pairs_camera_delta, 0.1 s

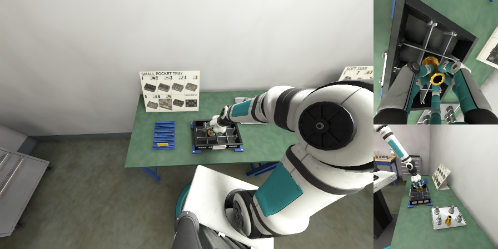R 168 26 792, -11 28 95, 49 -82 30, 26, tips 0 -21 146, 21 -7 147, 13 18 146, -12 17 146, -20 -7 146. Base. Camera 799, 0 -53 -85

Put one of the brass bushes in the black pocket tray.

position x=+0 y=+10 z=+15 rotation rx=+0.1 ry=+0.0 rz=+0.0 grip=-15 thumb thumb_x=+0 thumb_y=+17 thumb_z=-9 index index_x=-23 index_y=+11 index_z=-14 middle middle_x=-10 middle_y=-21 middle_z=-12 ring ring_x=+13 ring_y=-19 ring_z=-14 little little_x=+22 little_y=+8 little_z=-13 | base forward=+0 left=+0 turn_left=+0.0
